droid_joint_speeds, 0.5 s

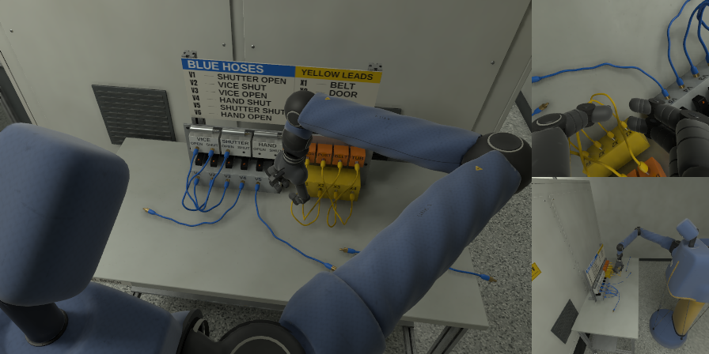R joints 99 46 -103 113 -74 -4 108, 747 -217 158, 16 8 -98, 65 74 17, 22, tips 0 -23 159, 15 22 160, -15 21 160. Torso joints 767. Base. Camera -105 -270 1073, 70 10 -71, 14 -99 0

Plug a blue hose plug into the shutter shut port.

[0.26, 0.22, -0.47, 0.24, 0.07, 0.06, 1.42, 0.86, 0.000, 0.000, 0.000, 0.000, 0.000, 0.000, 0.000, 0.000, 0.000, -0.002, 0.000, 0.000, 0.000]
